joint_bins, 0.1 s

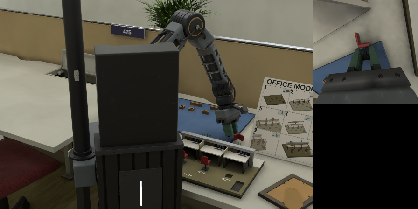R joints 64 46 106 -38 32 -66, 198 -432 40, -28 -17 -94, -57 82 2, 21. Torso joints 489. Base. Camera -1267 136 812, 91 -16 -39, -17 -99 0

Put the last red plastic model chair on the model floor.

127 124 129 129 133 131 0 128 128 128 128
